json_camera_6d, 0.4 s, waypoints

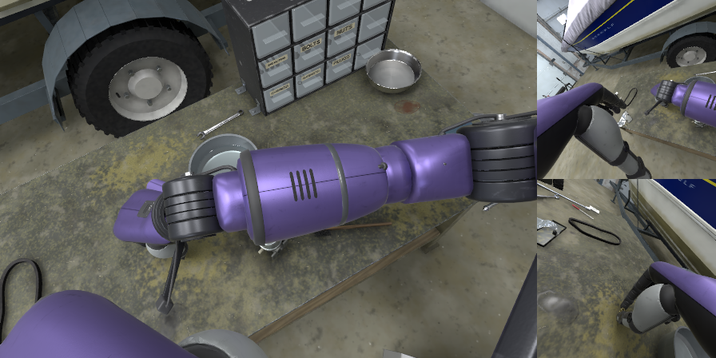R -223 161 788, 11 47 88, -92 -28 27, 0, tips 26 64 217, 28 98 219, 11 77 124, -17 71 110, -37 69 99. L -61 168 290, 11 47 87, 95 21 -23, 168, tips 26 18 216, 37 -182 218, 7 -183 219, -22 -184 213, -49 -181 180. Camera 771, -11 -47 -87
{"right": {"position": [-0.223, 0.161, 0.788], "rotation": [-0.373, 0.837, -0.400, -0.921, -0.283, 0.267], "gripper": 0.000, "thumb": [0.026, 0.064, 0.217], "index": [0.028, 0.098, 0.219], "middle": [0.011, 0.077, 0.124], "ring": [-0.017, 0.071, 0.110], "little": [-0.037, 0.069, 0.099]}, "left": {"position": [-0.061, 0.168, 0.290], "rotation": [0.290, -0.856, 0.427, 0.951, 0.206, -0.232], "gripper": 0.168, "thumb": [0.026, 0.018, 0.216], "index": [0.037, -0.182, 0.218], "middle": [0.007, -0.183, 0.219], "ring": [-0.022, -0.184, 0.213], "little": [-0.049, -0.181, 0.180]}}

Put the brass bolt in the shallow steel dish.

{"right": {"position": [-0.223, 0.160, 0.787], "rotation": [-0.366, 0.840, -0.401, -0.923, -0.273, 0.270], "gripper": 0.000, "thumb": [0.027, 0.067, 0.217], "index": [0.028, 0.095, 0.220], "middle": [0.011, 0.076, 0.123], "ring": [-0.017, 0.071, 0.111], "little": [-0.037, 0.069, 0.100]}, "left": {"position": [-0.061, 0.168, 0.290], "rotation": [0.290, -0.856, 0.427, 0.951, 0.207, -0.231], "gripper": 0.168, "thumb": [0.026, 0.018, 0.216], "index": [0.037, -0.182, 0.218], "middle": [0.007, -0.183, 0.219], "ring": [-0.022, -0.184, 0.213], "little": [-0.049, -0.181, 0.180]}}
